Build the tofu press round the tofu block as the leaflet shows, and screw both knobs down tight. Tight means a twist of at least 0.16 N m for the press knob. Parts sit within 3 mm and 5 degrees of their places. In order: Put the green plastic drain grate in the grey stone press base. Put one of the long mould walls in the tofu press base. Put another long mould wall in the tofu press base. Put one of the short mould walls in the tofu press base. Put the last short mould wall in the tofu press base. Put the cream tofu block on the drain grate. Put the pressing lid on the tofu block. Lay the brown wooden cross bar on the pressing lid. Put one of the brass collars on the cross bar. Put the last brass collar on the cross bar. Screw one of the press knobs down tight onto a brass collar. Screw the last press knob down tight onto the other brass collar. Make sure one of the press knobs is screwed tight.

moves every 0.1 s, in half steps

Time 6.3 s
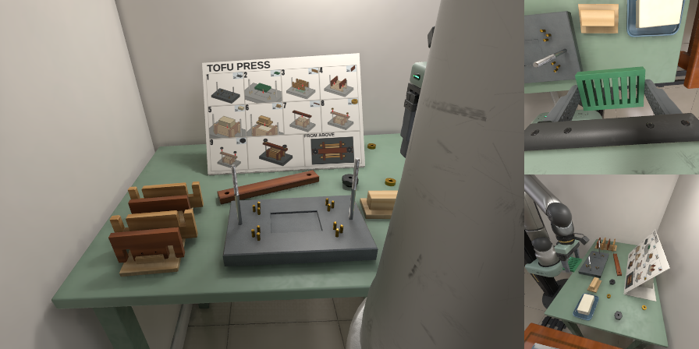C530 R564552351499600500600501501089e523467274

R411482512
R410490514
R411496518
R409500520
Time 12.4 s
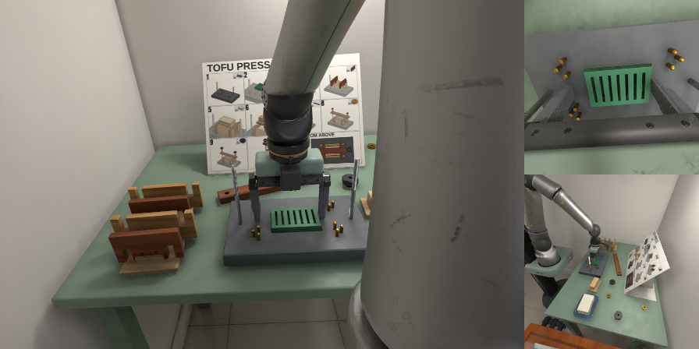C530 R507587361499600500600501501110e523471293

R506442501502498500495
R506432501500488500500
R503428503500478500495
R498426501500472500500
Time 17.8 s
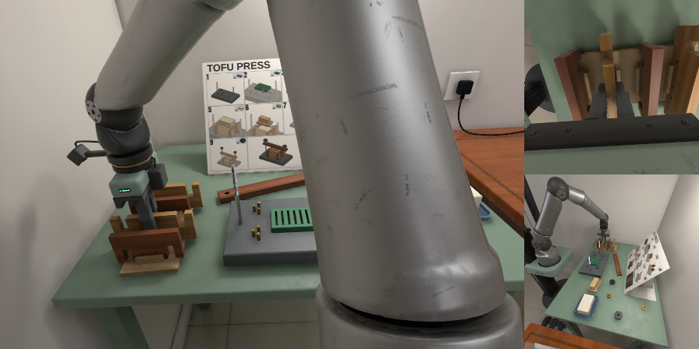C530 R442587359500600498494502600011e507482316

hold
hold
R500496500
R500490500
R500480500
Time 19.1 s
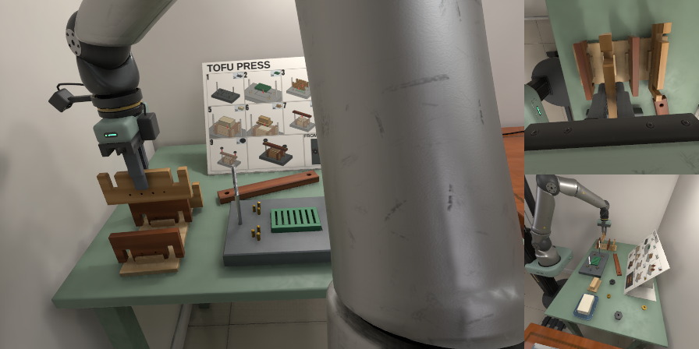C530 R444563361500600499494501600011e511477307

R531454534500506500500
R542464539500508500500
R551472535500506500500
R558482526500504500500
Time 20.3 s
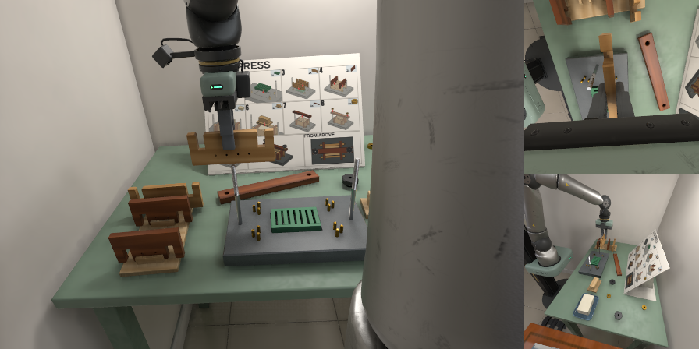C530 R484553371500600499500501600011e521470291

R570498498
R570500500
R567504504
R559516504
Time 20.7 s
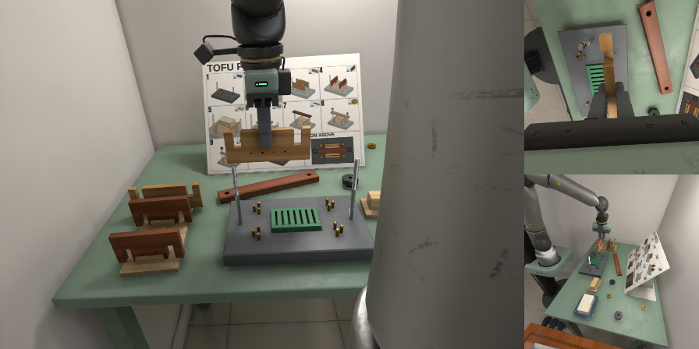C530 R499553371500600499500501600011e523469287

R549532503
R537548501
R525558498
R515556499500500498500
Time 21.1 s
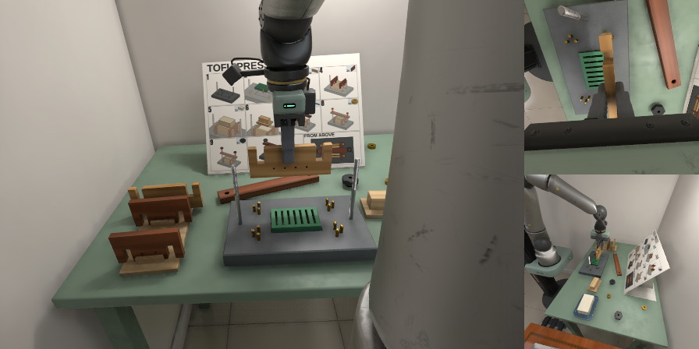C530 R508561371500600499500501600011e525470289

R508550502
R504540501
R500532500e515506516
R500520500
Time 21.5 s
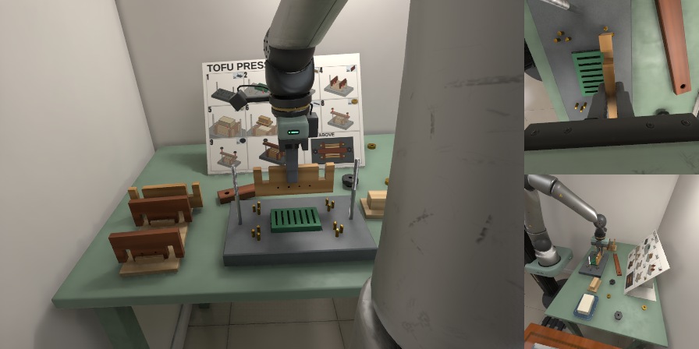C530 R509573371501600499500501600011e528471293

R502512500
hold
hold
hold
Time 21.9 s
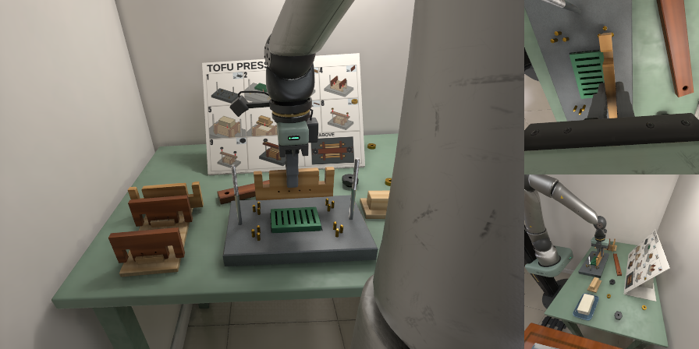C530 R509574371501600499500501600011e529472294

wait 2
R500500500
R500502498
R501504496500500502500
R501506496
R500508498
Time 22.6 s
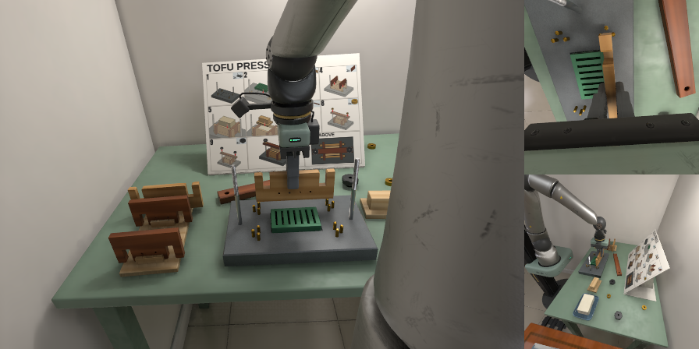C530 R509575370500600499500501600011e529472294

R500508498
R500508498
R500508500
R500508500
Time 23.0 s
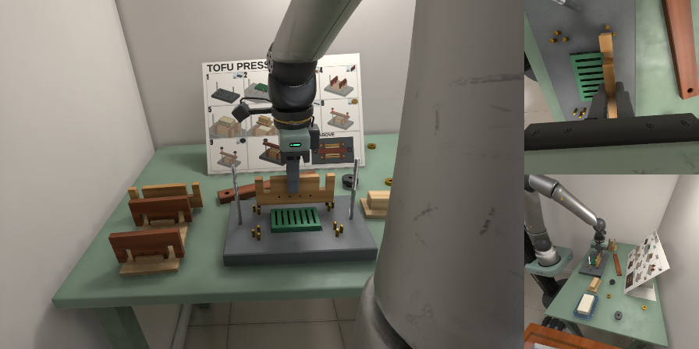C530 R510577370500600498500502600011e529472295

R500510500
R500510500
R502512500
R502498500500500500500
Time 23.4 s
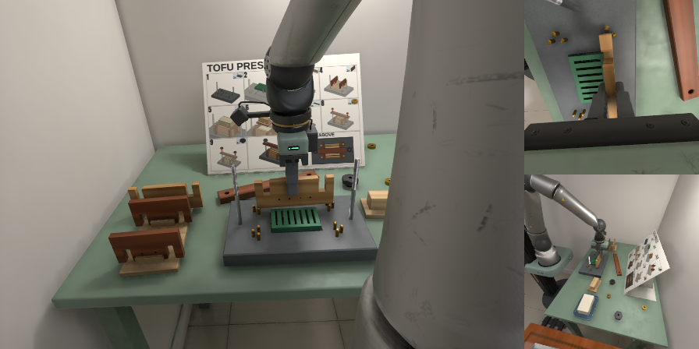C530 R509578370501600499500501600011e529472296

R500496500500500502500
hold
hold
hold
hold
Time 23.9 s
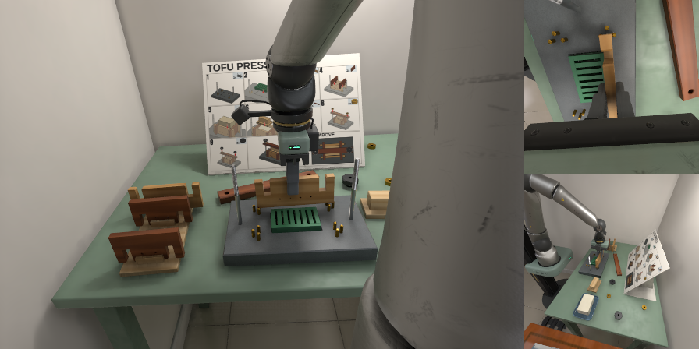C530 R509578370500600499500501600011e529472296

R502500500500500502500
hold
R500500500
R496500499
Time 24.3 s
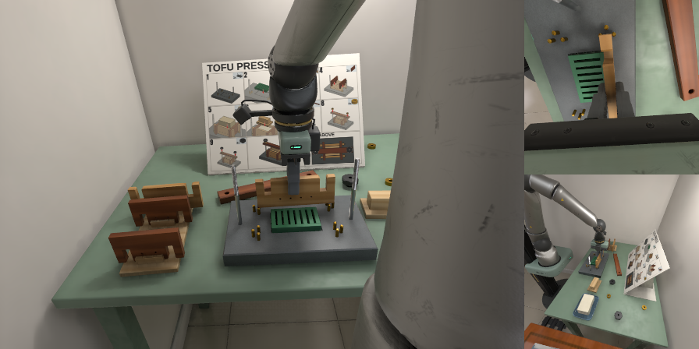C530 R510578370499600498500502600011e529472296

R496500499
R496500499
R496500499
R496500499
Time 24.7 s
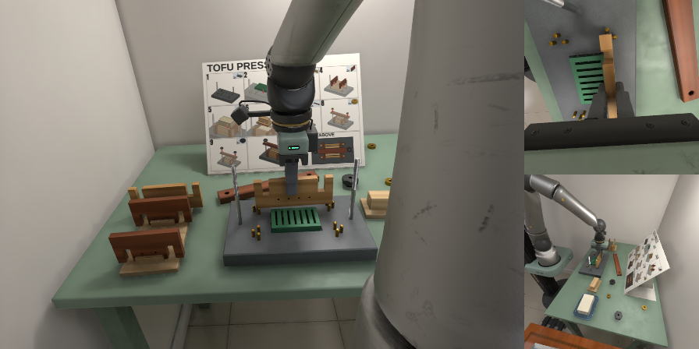C530 R509578370500600498500502600011e529472296

hold
hold
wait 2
R500500502500498500500
R500500502500498502500
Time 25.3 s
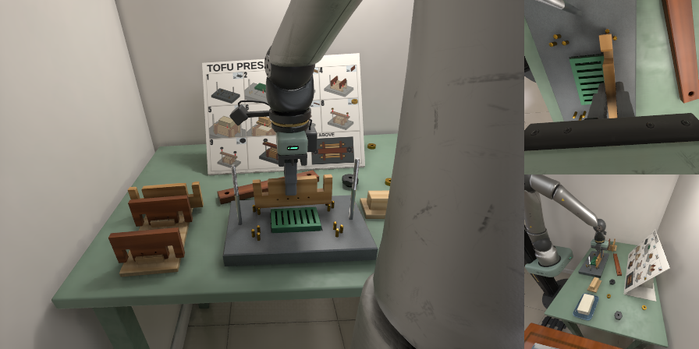C530 R508578370500600498499502600011e529472296

hold
R502502500501500504500
R502504500
R500506500
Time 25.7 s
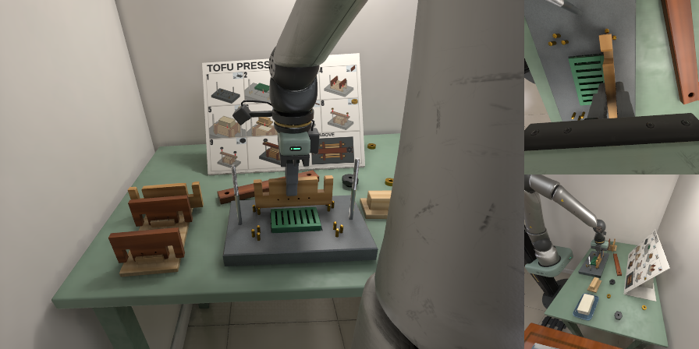C530 R509579370497600499499501600011e530472296

R498506500
R500506500
R500506500
R500508500
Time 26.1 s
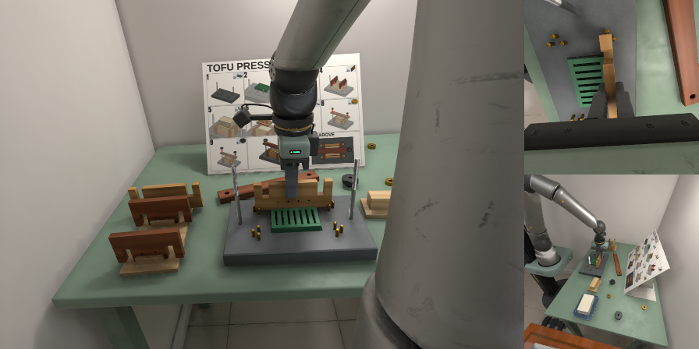C530 R509580370497600499499501600011e530473297

R500506500
R500506500
R500506500
R500504500
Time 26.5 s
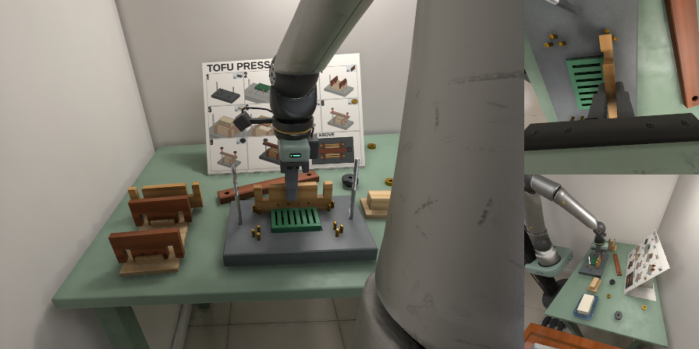C530 R509582370497600499499501600011e531473298

R500504500500500500500
hold
hold
R500500500
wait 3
R500500500500500500525
hold
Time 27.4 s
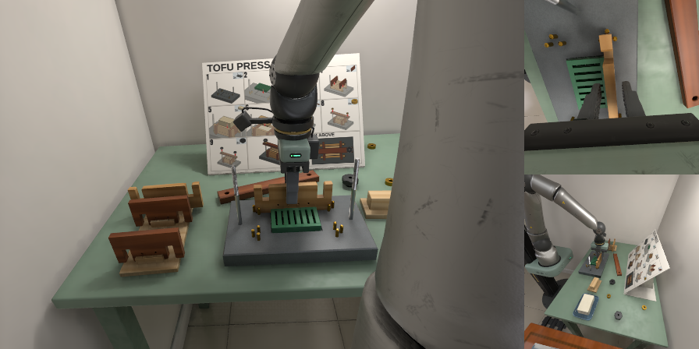C530 R509582370497600499499501600036e531473298

hold
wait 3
R500498500
R500492500
R500482500500500498500
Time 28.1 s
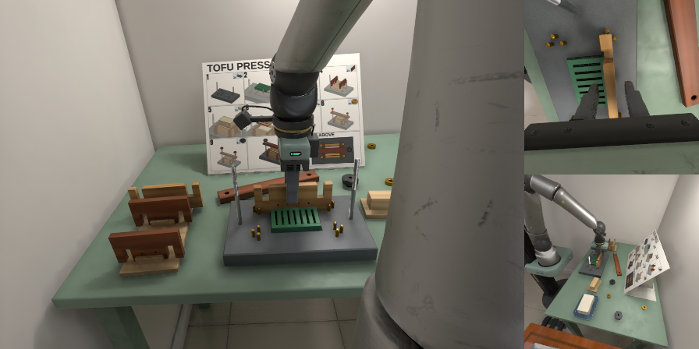C530 R509580370497600499499501600036e530473297

R500474500
R500464500501500496500
R497456503499500496500
R485450513
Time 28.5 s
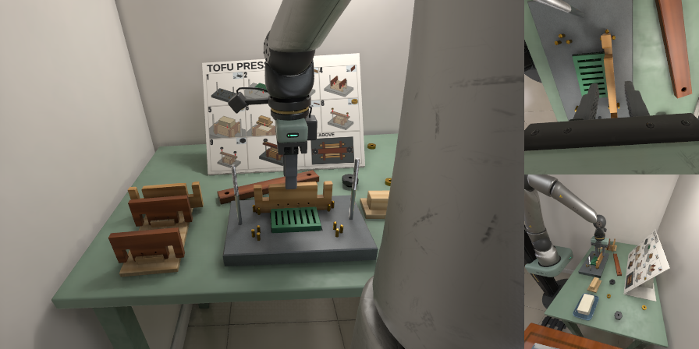C530 R508572371500600499499501600036e528471293

R473452520
R458458523
R443466524500500498500
R431482523
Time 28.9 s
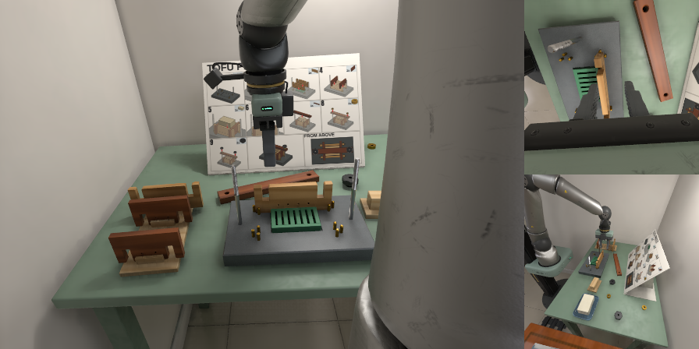C530 R499563375500600499499501600036e526472295

R422494518500498500500
R420504518500496500500
R420508518
R418508518500496502500
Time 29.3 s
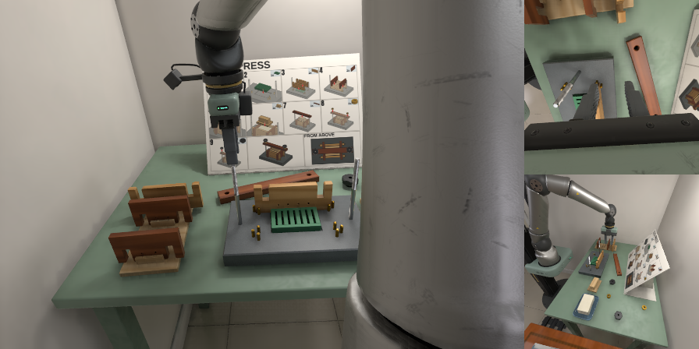C530 R479564380501600498497502600036e523475305

R418504518
R418506518502496500500
R418510518
R419516514500498500500
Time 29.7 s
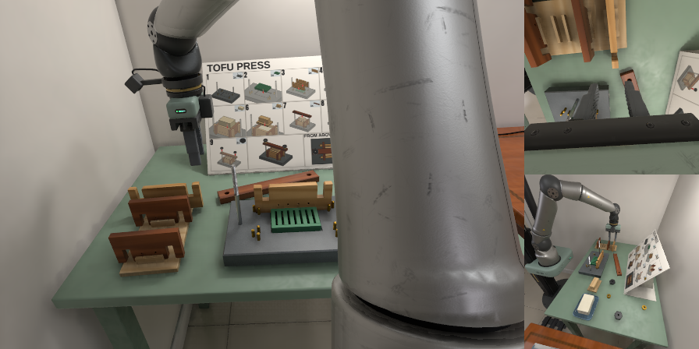C530 R461565384501600499494501600036e517481315

R422522510
R429530504
R438538500
R457546498
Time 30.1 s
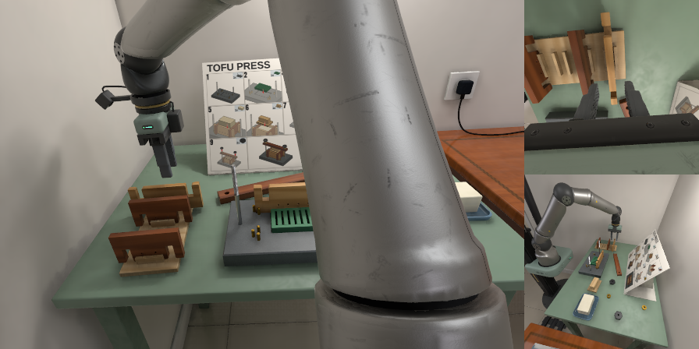C530 R447572385501600498494502600036e508487324

R480550499
R492550500
R494548501
R496540499e502514517
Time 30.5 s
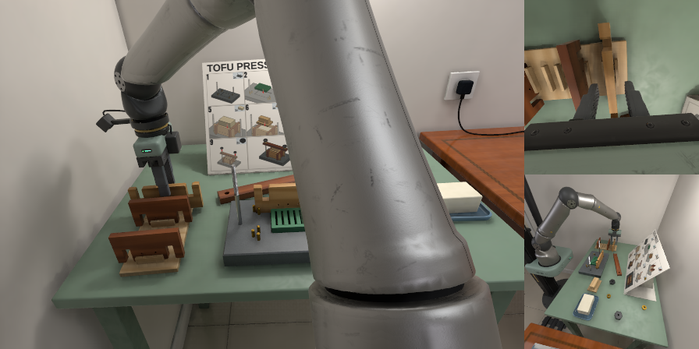C530 R444584385501600499494501600036e506491328

R498530500
R500520500
R499512498
hold
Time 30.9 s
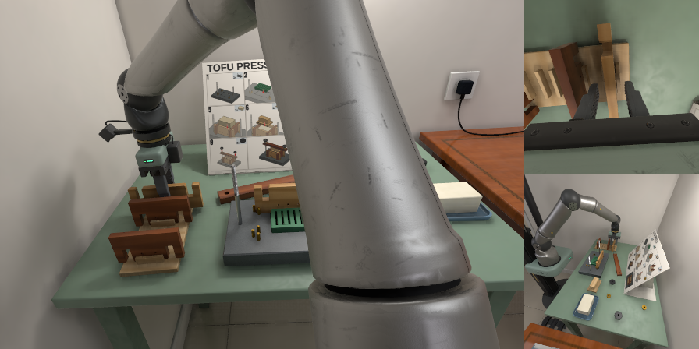C530 R443588384500600499494501600036e506493330

R500502500
hold
R500500500
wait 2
R500500500500500500464
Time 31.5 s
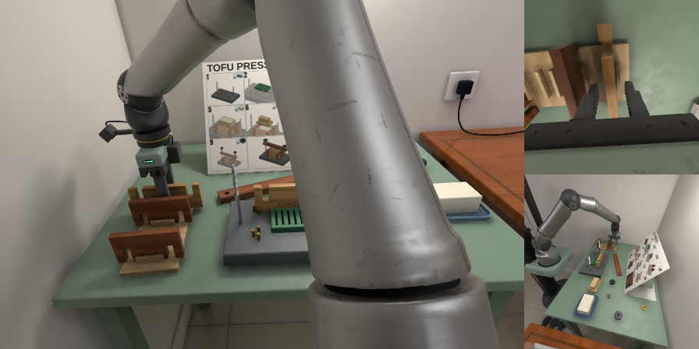C530 R443588384500600499494501600036e506493330

hold
hold
hold
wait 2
R500496500
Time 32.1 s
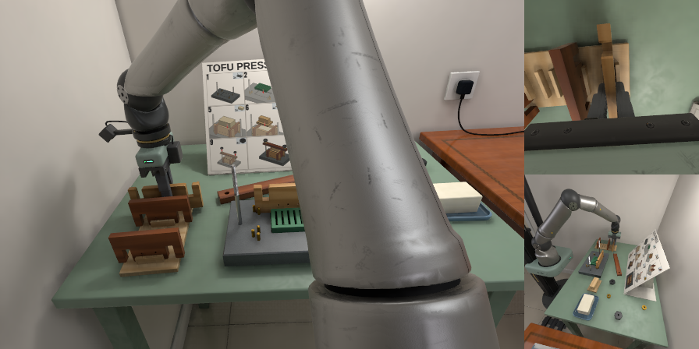C530 R443588384500600499494501600011e506493330

R500490500
R500478500
R500468500
R500456500
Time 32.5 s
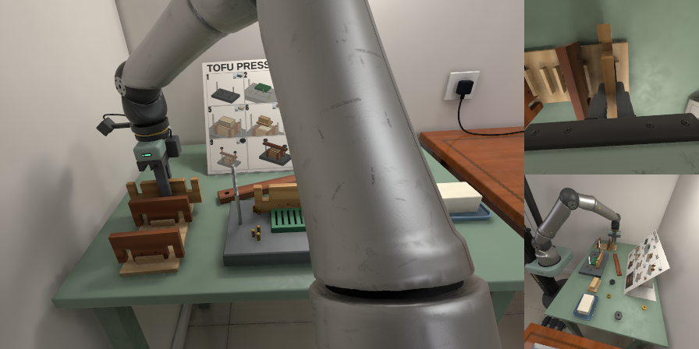C530 R443583384500600499494501600011e506491329

R502446500
R502438499
R505432497
R507432487
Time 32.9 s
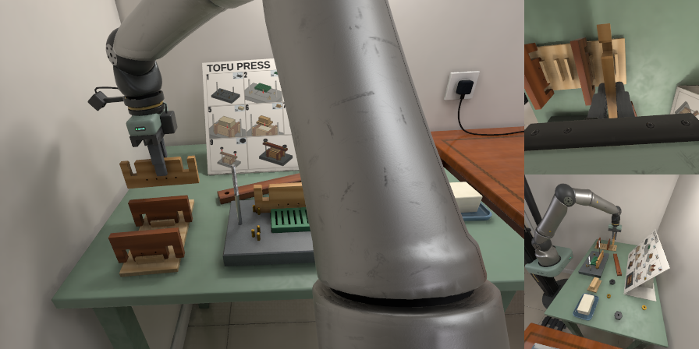C530 R444572384500600499494501600011e508487324

R510442474
R517458455500502500500
R521470439500504500500
R520476431500504500500
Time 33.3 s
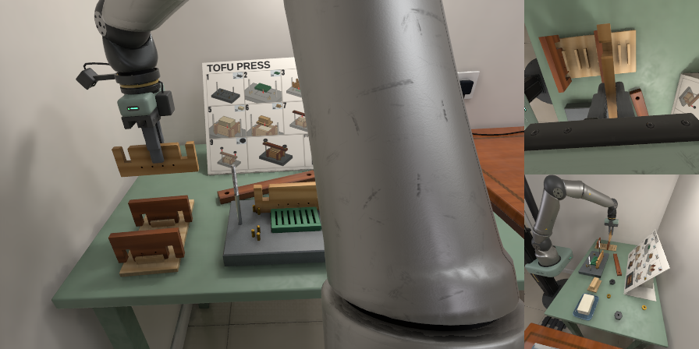C530 R447560375500600499495501600011e511480313

R519478428498504500500
R519476428
R520476431498502500500
R532482444498504500500
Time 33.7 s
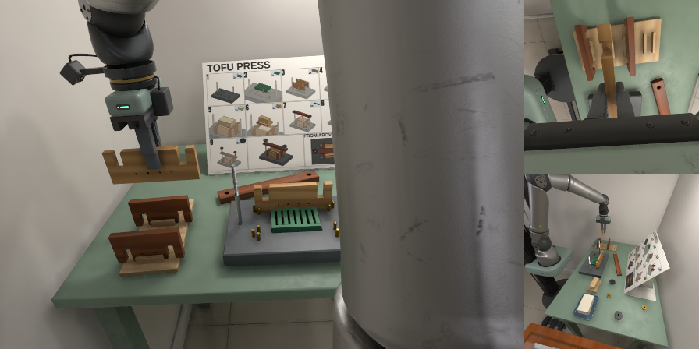C530 R452555359500600499498501600011e514472297

R544488461
R563494478
R575498489500500500500
R579500498
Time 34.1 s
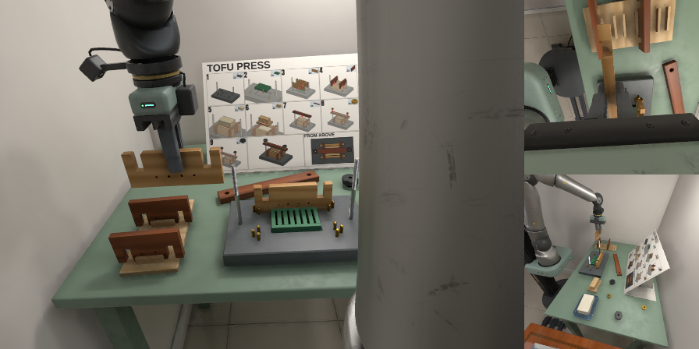C530 R463553353500600498499502600011e515468282

R578502502
R580502502
R582502501
R584500499
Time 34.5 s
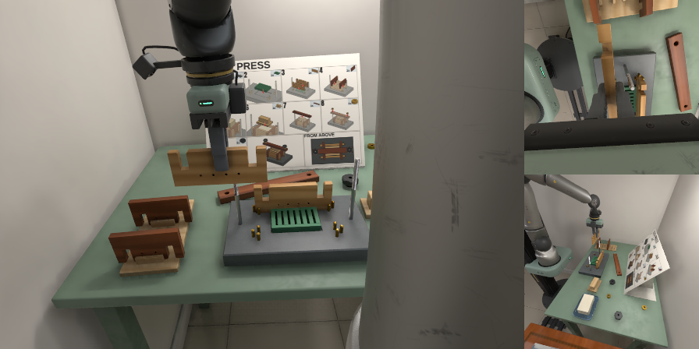C530 R483554353500600498499502600011e515467273

R582498499
R579500496
R577504498
R568514500
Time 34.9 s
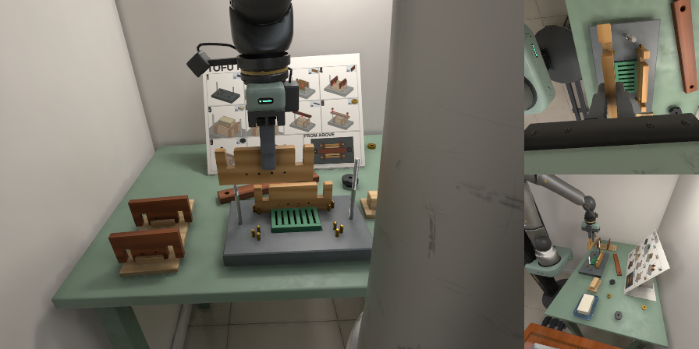C530 R499554352500600499499501600011e514467267

R555528501
R543546502
R532560503
R520560501
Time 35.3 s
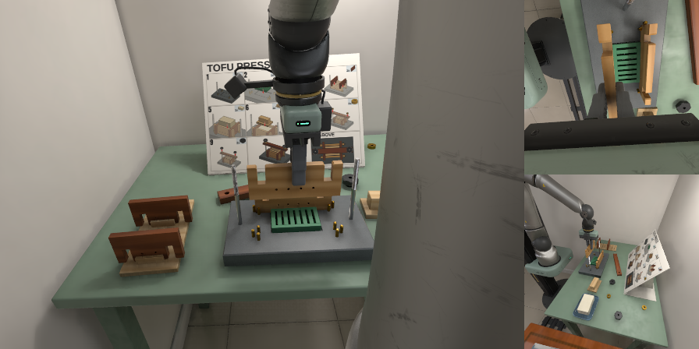C530 R511564353500600498499502600011e517467271

R509554498
R502544499
R502536500
R500524500
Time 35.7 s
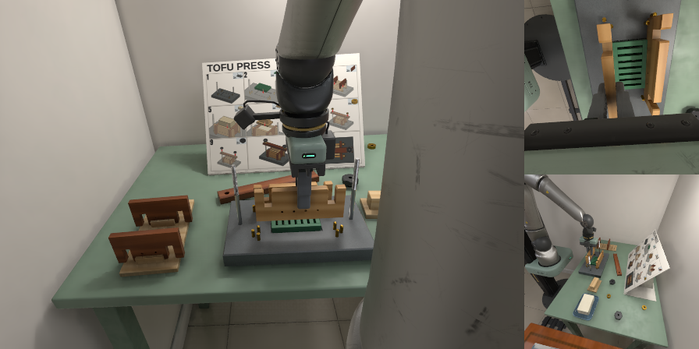C530 R512574353500600498499502600011e519467277

R500514500
hold
R500500500
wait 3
R498500500
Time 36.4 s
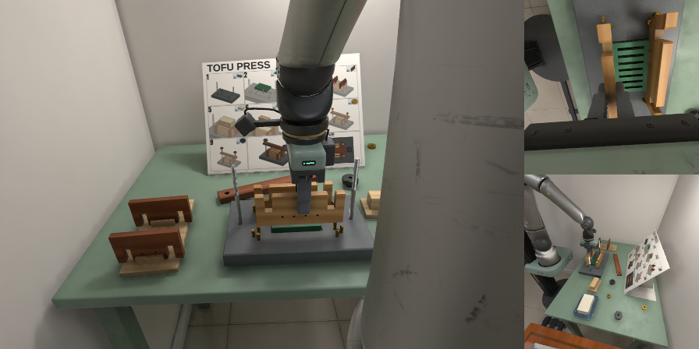C530 R512576353500600498499502600011e519467278

hold
R497502497
R497504497
R497504497
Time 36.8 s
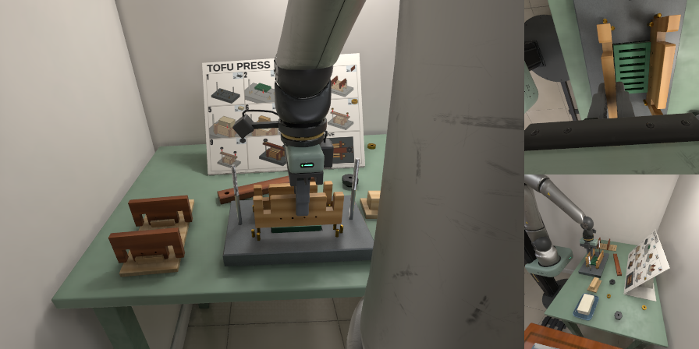C530 R511577352500600498499502600011e519467278

R497504497
R497502497
hold
R498500500
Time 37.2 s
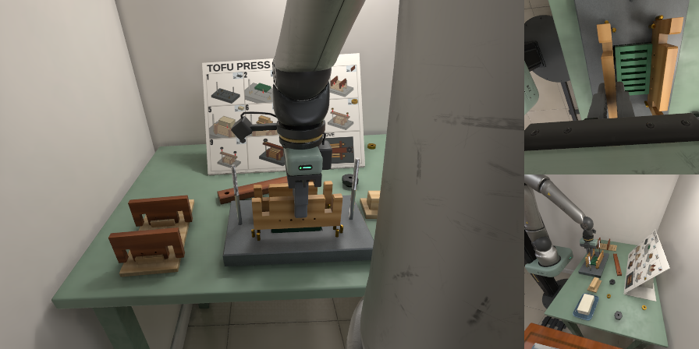C530 R511577352500600498499502600011e519467278

hold
hold
hold
R502500500500502500500
R502502500
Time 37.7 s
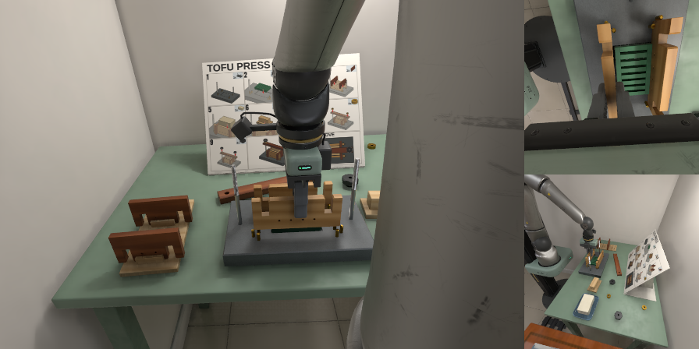C530 R511577352500600498500502600011e519467278

R502504500
R500506500
R500506500
R498506500
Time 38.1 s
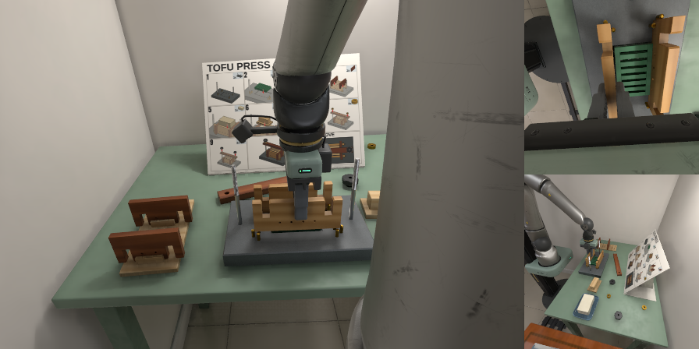C530 R511579352500600498500502600011e519467279

R498508500
R500508500
R500506500
R500506500
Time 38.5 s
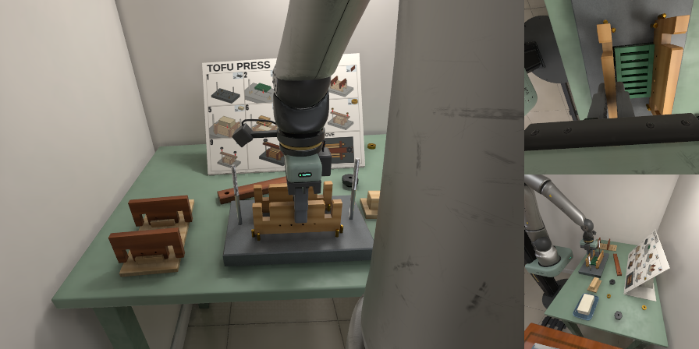C530 R511580352500600498500502600011e520468280

R500506500
R500506500
R500506498
R500506500
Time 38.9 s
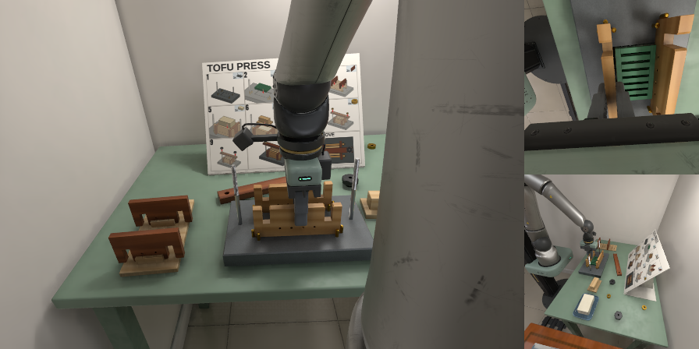C530 R511582352500600499500501600011e520468281

R500506500
R500504500
R500502500
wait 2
R500502500500500500524
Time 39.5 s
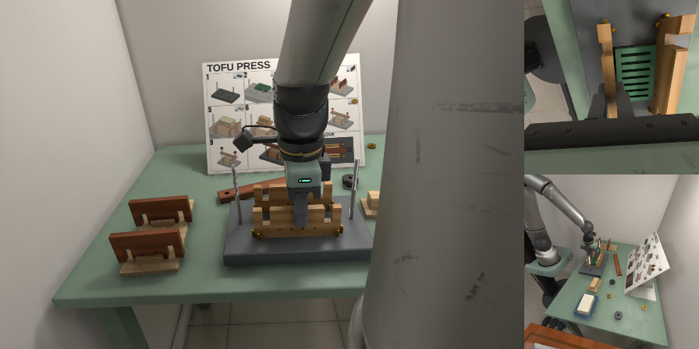C530 R511582352500600499500501600011e520468281

hold
hold
hold
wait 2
R500496500
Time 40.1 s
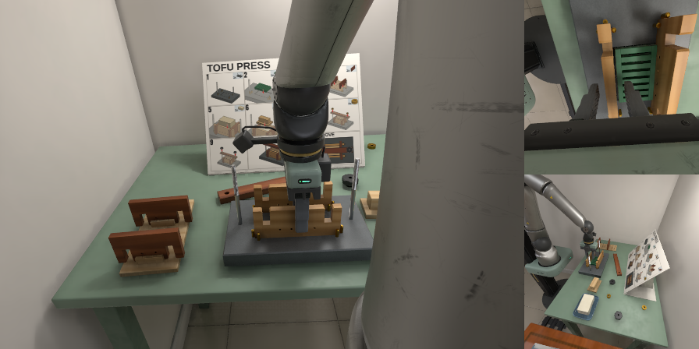C530 R511582352500600498500502600035e521468281

R502490500
R500480500
R498470500
R497458497
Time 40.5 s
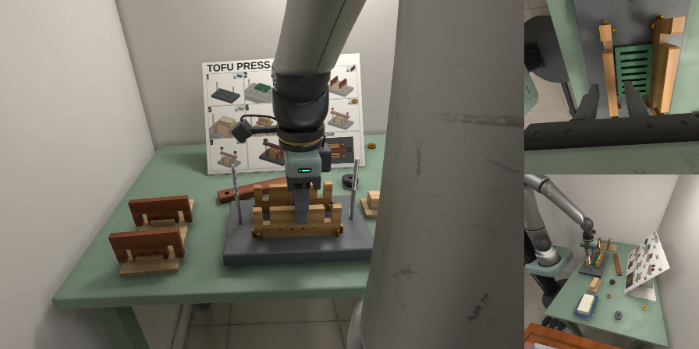C530 R511577352500600499500501600035e519467278

R495452495
R482448490
R466450486
R448456484
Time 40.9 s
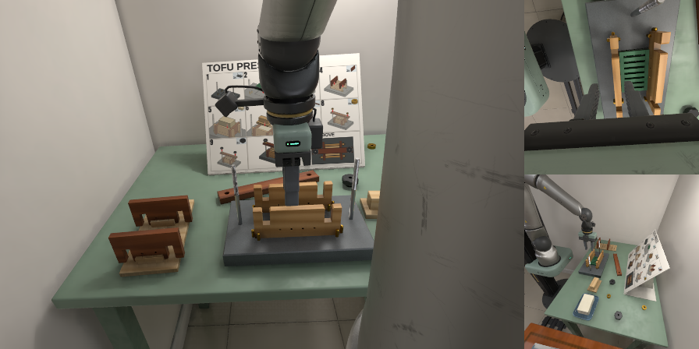C530 R505566349500600499500501600035e516467269

R433464486500498502500
R425482488
R419498493500498500500
R412504498500496500500
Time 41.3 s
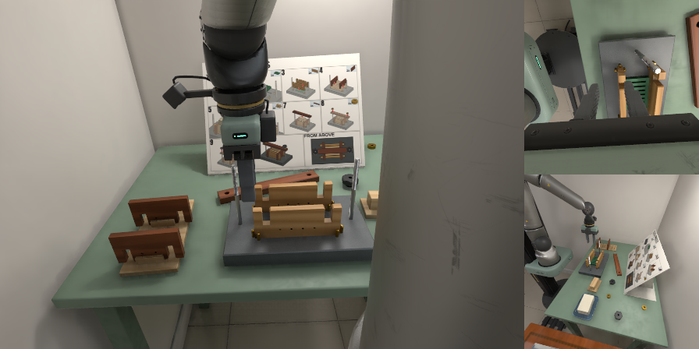C530 R488562347500600499498501600035e514467268

R407504501500496500500
R407506501
R410510499500496502500
R413510496
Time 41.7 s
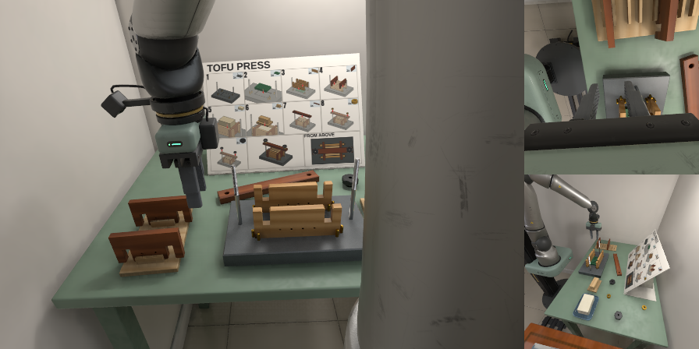C530 R470564347500600499496501600035e515467278

R415510496500496500500e502510562
R416514499
R421522502
R430536500
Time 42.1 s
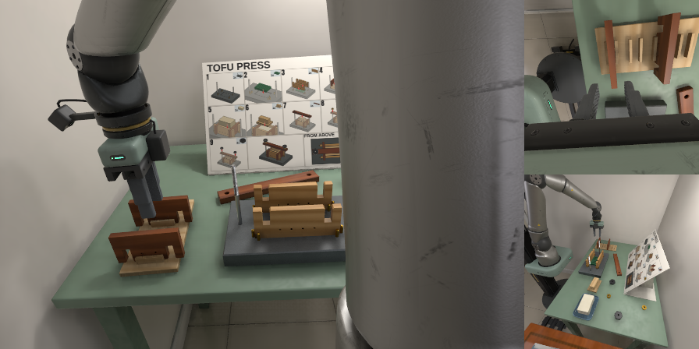C530 R449568347501600499494501600035e513471293

R446546502
R469548503
R487546503
R498542501
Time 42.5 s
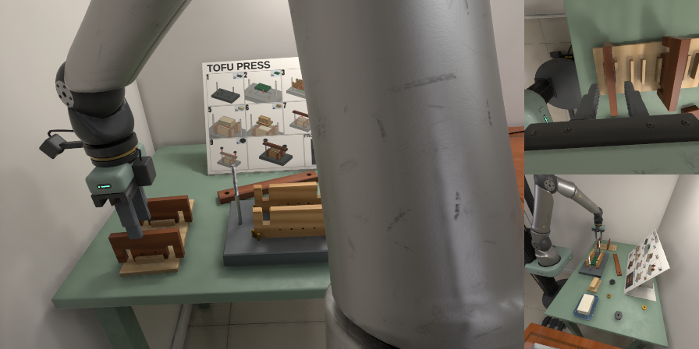C530 R443579347501600499494502600035e509475304

R502536500
R502524500
R500512500
R500506498
